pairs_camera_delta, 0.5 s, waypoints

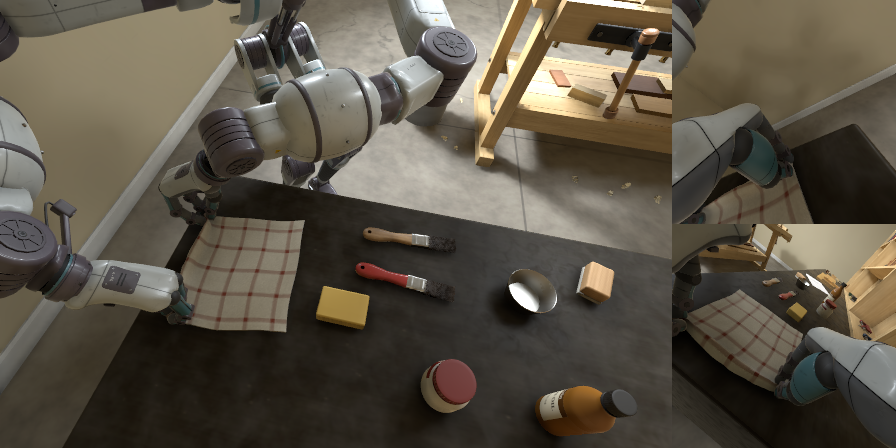R -293 151 603, -3 57 82, 100 5 0, 0, tips 23 48 154, 31 67 156, 7 64 154. L -284 -25 725, -3 57 82, 100 6 0, 0, tips 21 -44 153, 30 -61 154, 4 -59 152. Camera 621, 3 -57 -82

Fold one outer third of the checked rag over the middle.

R: position x=+33 y=-16 z=-26 rotation rx=+0.6 ry=-7.1 rz=+5.0 grip=+1 thumb thumb_x=+4 thumb_y=+43 thumb_z=-21 index index_x=-3 index_y=-29 index_z=-14 middle middle_x=+0 middle_y=-11 middle_z=-7 | L: position x=+33 y=-15 z=-26 rotation rx=+0.2 ry=-7.2 rz=+5.0 thumb thumb_x=+5 thumb_y=-40 thumb_z=-18 index index_x=-3 index_y=+26 index_z=-13 middle middle_x=+3 middle_y=+8 middle_z=-5
